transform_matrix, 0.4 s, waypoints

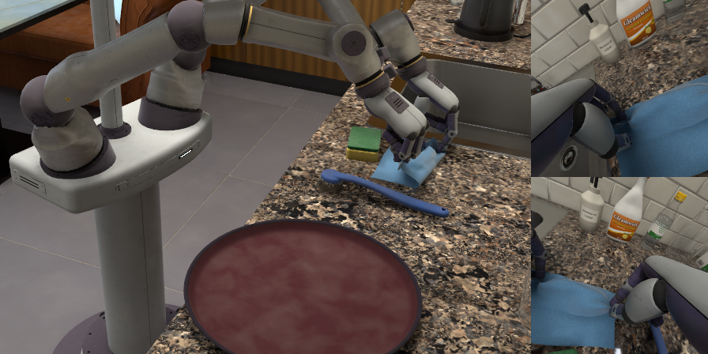R 697 83 54, -2 20 -98, 100 -7 -3, 0, tips 16 41 138, 23 54 138, 5 32 82, -11 28 70. L 688 244 16, 3 -10 -99, -96 -28 0, 4, tips 18 -33 136, 24 -73 138, 5 -34 88, -11 -30 81. Camera 1149 -1034 694, -49 71 -51, 81 59 4
right matrix: 0.077 0.997 -0.019 0.697 0.977 -0.072 0.202 0.083 0.200 -0.034 -0.979 0.054; gripper: 0.000; thumb: 0.016 0.041 0.138; index: 0.023 0.054 0.138; middle: 0.005 0.032 0.082; ring: -0.011 0.028 0.070
left matrix: 0.275 -0.961 0.028 0.688 -0.956 -0.276 -0.099 0.244 0.102 0.001 -0.995 0.016; gripper: 0.004; thumb: 0.018 -0.033 0.136; index: 0.024 -0.073 0.138; middle: 0.005 -0.034 0.088; ring: -0.011 -0.030 0.081

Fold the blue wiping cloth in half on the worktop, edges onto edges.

right matrix: 0.077 0.997 -0.019 0.694 0.977 -0.072 0.202 0.082 0.200 -0.034 -0.979 0.051; thumb: 0.018 0.055 0.134; index: 0.022 0.043 0.134; middle: 0.005 0.032 0.078; ring: -0.011 0.028 0.071
left matrix: 0.274 -0.961 0.026 0.681 -0.956 -0.275 -0.099 0.243 0.102 0.003 -0.995 0.014; gripper: 0.032; thumb: 0.016 -0.011 0.136; index: 0.025 -0.082 0.138; middle: 0.005 -0.036 0.098; ring: -0.011 -0.031 0.088
